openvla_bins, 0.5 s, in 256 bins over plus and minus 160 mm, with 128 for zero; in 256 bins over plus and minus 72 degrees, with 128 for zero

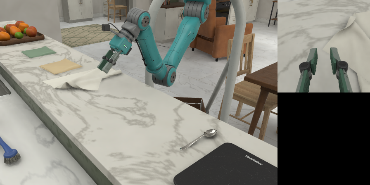R -133 -97 975, -57 82 -7, -59 -35 73, 25. Camera 1479, 0 -90 -44

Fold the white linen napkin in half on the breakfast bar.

104 164 137 128 128 128 59
